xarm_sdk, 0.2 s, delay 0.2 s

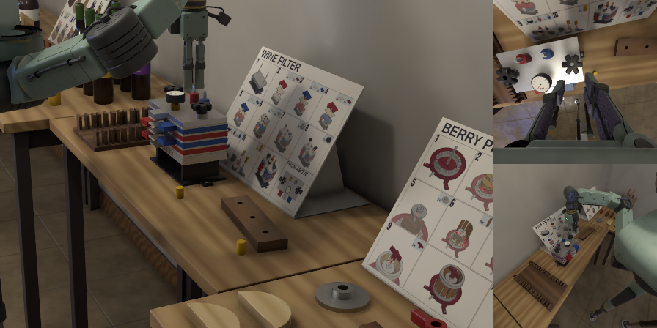R 581 114 242, 1 1 -100, 28 -96 -1, 34. Base. Camera 664 -1549 655, 2 94 -34, 100 -1 3
arm.set_servo_cartesian([580.7, 114.0, 241.9, -179.6, -0.5, 16.2])
arm.set_gripper_position(241)
base.move(0.0, 0.0, 0.0)

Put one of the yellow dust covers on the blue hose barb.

arm.set_servo_cartesian([573.9, 42.8, 197.0, -179.9, -0.1, 16.2])
